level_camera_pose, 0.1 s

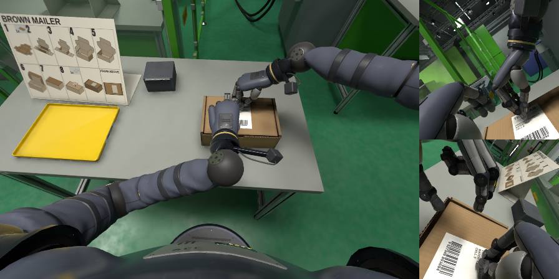R 108 479 429, -12 99 -5, -97 -11 22, 0, tips 15 49 121, 22 50 125, 7 50 125, -12 51 122, -28 53 110. L 60 428 347, 8 78 62, 1 62 -79, 45, tips 15 -17 124, 23 -77 126, 6 -77 125, -10 -40 66, -22 -39 60. Camera 1385, 0 85 53, 100 0 0
R527620357488599495403489522000t500500500i500500500m500500500r500500500l500500500 L515607337508578562501562421045t500500500i500500500m500500500r500500500l500500500

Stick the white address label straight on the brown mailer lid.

R527619356488599495403489522000t505530480i497478489m497489495r500501500l501501500 L506606340515575565491566426056t500509500i500492500m500492500
